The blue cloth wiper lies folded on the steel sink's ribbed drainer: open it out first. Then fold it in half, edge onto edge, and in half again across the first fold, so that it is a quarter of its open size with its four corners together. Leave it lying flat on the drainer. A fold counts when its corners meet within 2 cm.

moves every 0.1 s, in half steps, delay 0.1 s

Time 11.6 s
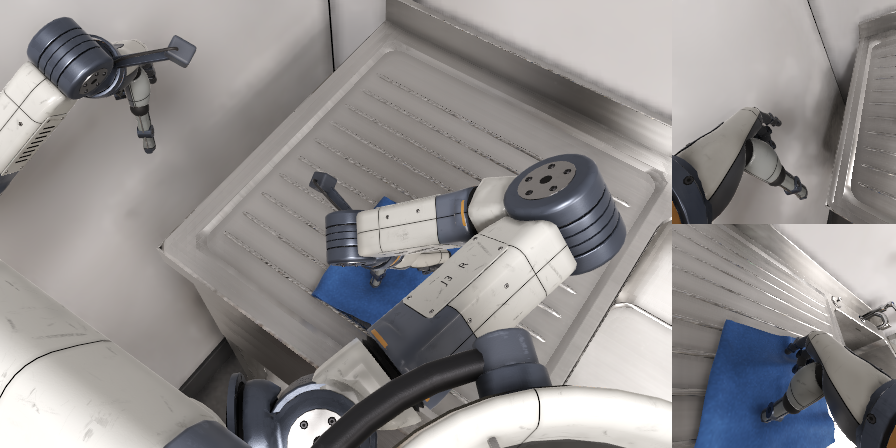C559 R516704353500600500585500552067t515488623i515596625m506543574r490540566l478539560e542614318 L430654387500600501513501401071t515512623i515395624m506457574r490460566l478461560e383639328

Ri500499501
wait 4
Ri501499500
Ri501500500
hold
hold
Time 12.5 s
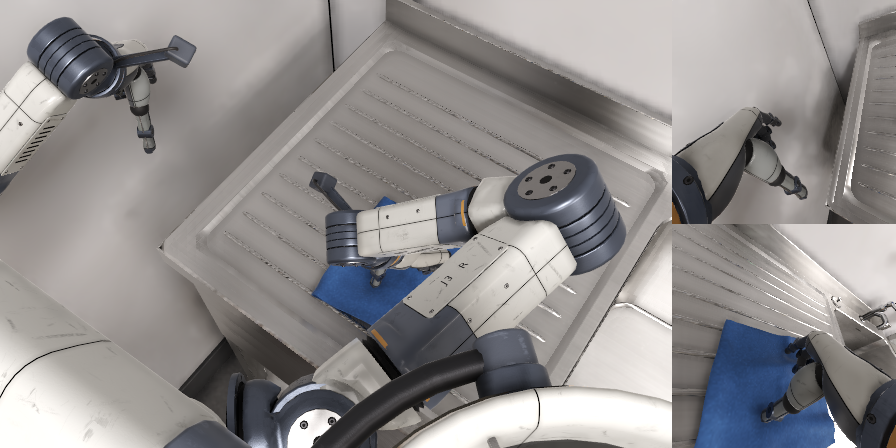C559 R516704353500600500586500552067t515488623i516597626m506543574r490540566l478539560e542614318 L430654387500600501513501401071t515512623i515395624m506457574r490460566l478461560e383639328

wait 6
Ri500499500
hold
hold
hold
hold
hold
Ri500498500
hold
Ri500498501
Ri500497501
hold
Ri500497501
hold
hold
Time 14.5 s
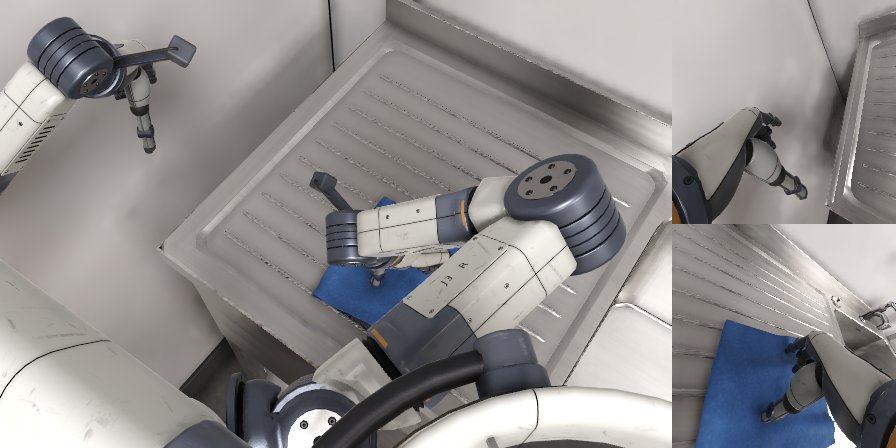C559 R516704353500600500586500552067t515488623i515597626m506543574r490540566l478539560e542614318 L430654387500600501513501401071t515512623i515395624m506457574r490460566l478461560e383639328

hold
Ri501498500
Ri501499500
Ri501500499
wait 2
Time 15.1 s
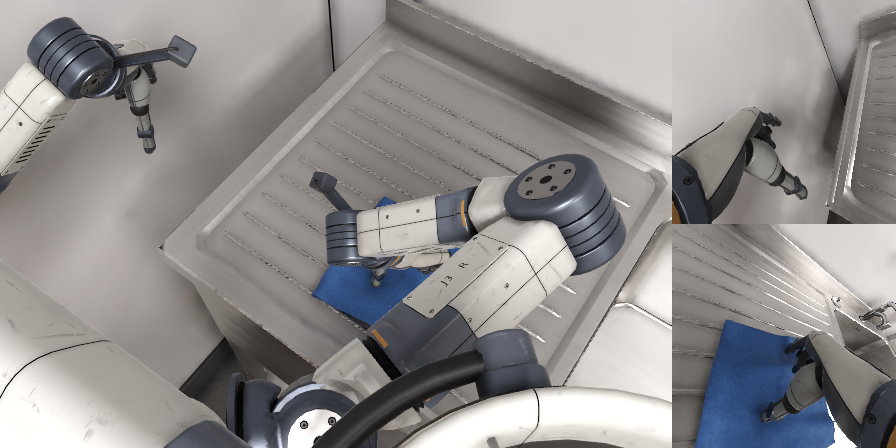C559 R516704353500600500586500552067t515488623i516597626m506543574r490540566l478539560e542614318 L430654387500600501513501401071t515512623i515395624m506457574r490460566l478461560e383639328

Ri500499501
Ri500498501
Ri500497501
Ri500497501
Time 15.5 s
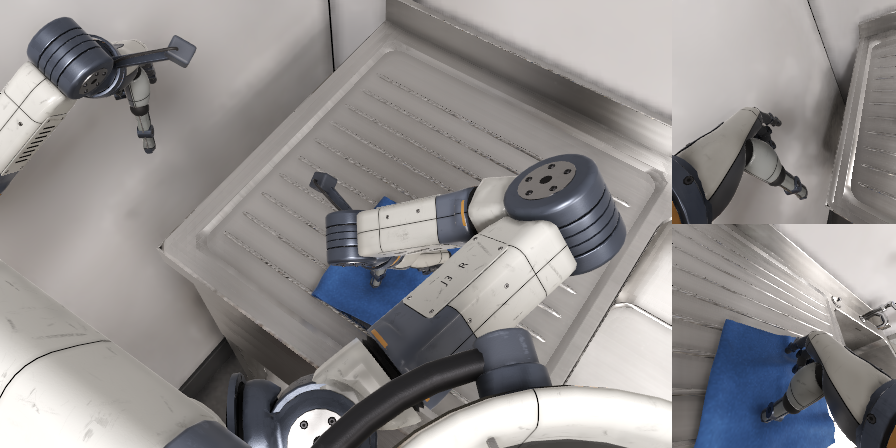C559 R516704353500600500586500552067t515488623i516597626m506543574r490540566l478539560e542614318 L430654387500600501513501401071t515512623i515395624m506457574r490460566l478461560e383639328

hold
Ri500497501
hold
Ri500498500
hold
Ri500499500
Ri500499500
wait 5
Ri501498501
Ri501497501
hold
hold
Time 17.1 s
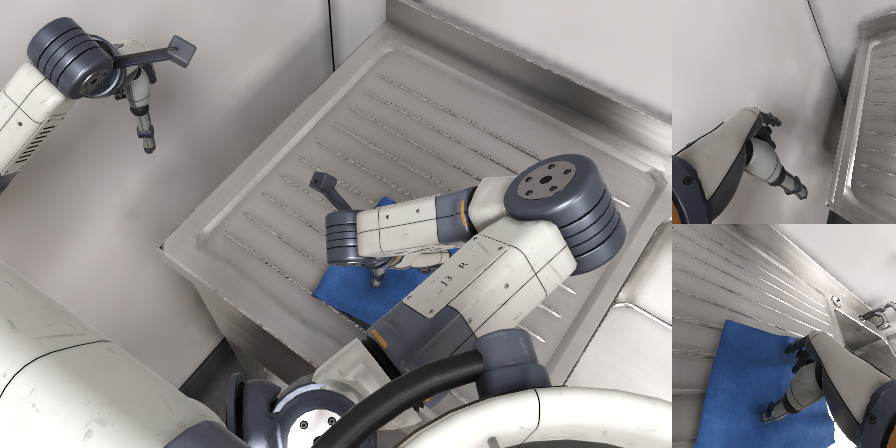C559 R516704353500600500586500552067t515488623i516597626m506543574r490540566l478539560e542614318 L430654387500600501513501401071t515512623i515395624m506457574r490460566l478461560e383639328

hold
hold
Ri500498500
hold
Ri500499500
hold
Ri500498501
hold
Ri500497501
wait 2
Ri501499500
hold
R491506504499500503500
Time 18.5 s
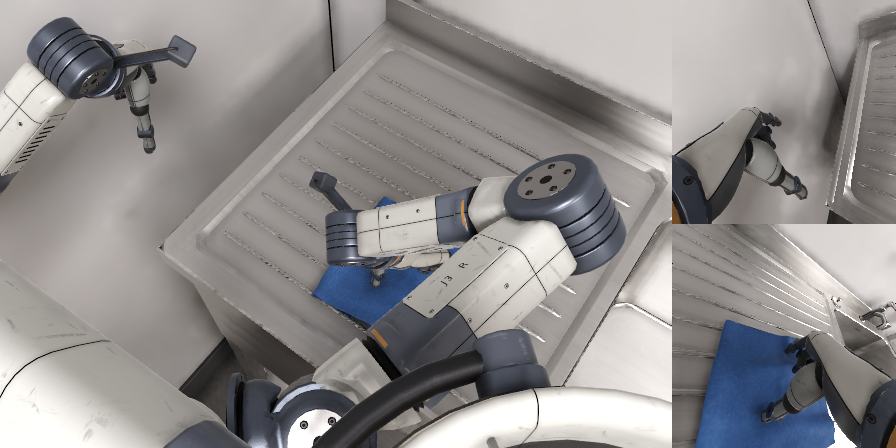C559 R516704353500600500586500552067t515488623i515597626m506543574r490540566l478539560e542614318 L430654387500600501513501401071t515512623i515395624m506457574r490460566l478461560e383639328

R473506517503500505500i500499500
R459504526505500507500i500499500
R456504528503498505500
R454504529505498507500
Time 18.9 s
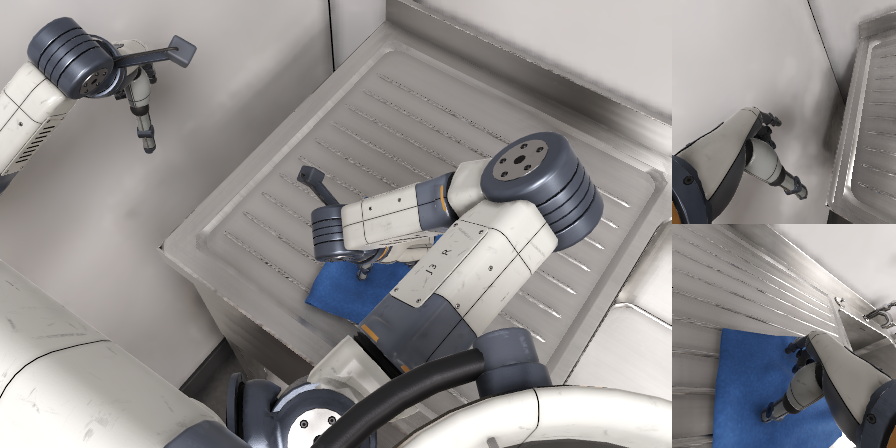C559 R510704357498600503586500551067t515488623i515597626m506543574r490540566l478539560e538612322 L430654387500600501513501401071t515512623i515395624m506457574r490460566l478461560e383639328

R456502528506500505500
R454502529506500505500i501497501
R456502528505500504500
R464500522503500505500
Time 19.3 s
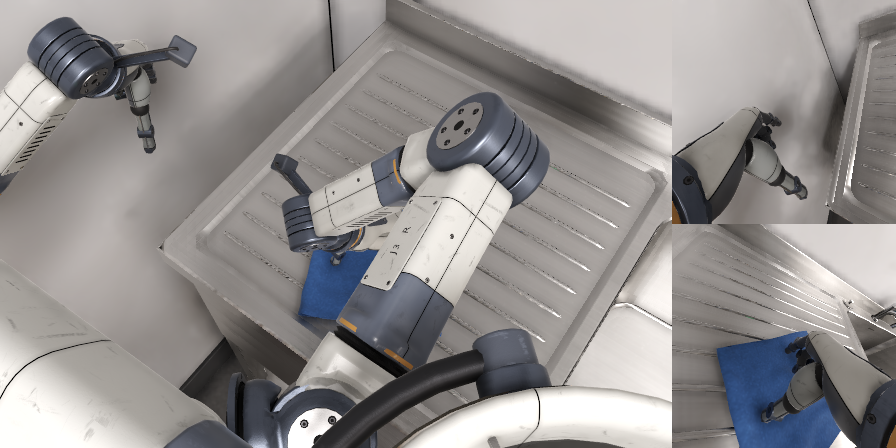C559 R499704363496600508586500552067t515488623i516597626m506543574r490540566l478539560e524608332 L430654387500600501513501401071t515512623i515395624m506457574r490460566l478461560e383639329

Ri500497501
R495502503
hold
Ri500499500
